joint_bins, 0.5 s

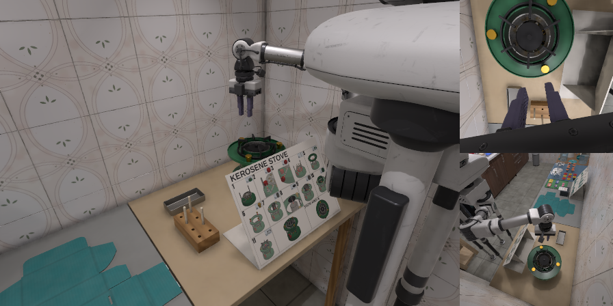R joints 62 113 -82 89 -67 98 -77, 747 -125 362, 0 0 -100, -96 -30 0, 27. Torso joints 659. Base. Camera 21 462 671, 73 -51 -45, -59 -80 -5

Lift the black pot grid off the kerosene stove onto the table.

126 117 107 130 117 108 177 63 128 128 128 128
